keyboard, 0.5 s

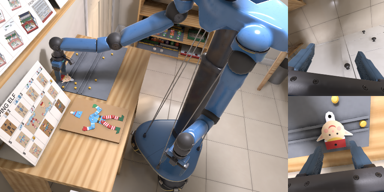R -366 1072 1097, 0 100 0, -18 0 -98, 62. L 291 1093 549, -2 100 -2, 77 0 -63, 94. Base. Camera 1120, 10 74 67, 99 -13 0

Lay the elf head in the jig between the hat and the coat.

R> d1 f14
